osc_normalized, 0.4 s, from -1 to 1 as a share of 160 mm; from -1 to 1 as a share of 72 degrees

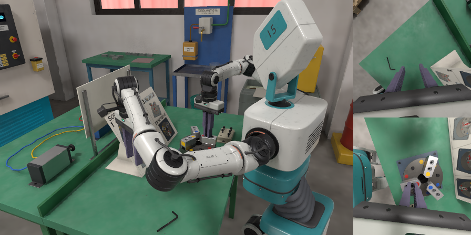R 350 44 136, 0 0 -100, 100 -3 0, 11. L 379 440 199, 0 0 -100, 99 -16 0, 50. Base. Camera -234 885 697, 61 -67 -42, -74 -67 -2

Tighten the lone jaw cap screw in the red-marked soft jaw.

[-0.002, -0.001, -0.001, -0.002, 0.002, -0.640, 1.00, 0.000, 0.000, 0.000, 0.000, 0.000, 0.000, 0.22, 0.000, 0.000, 0.000]
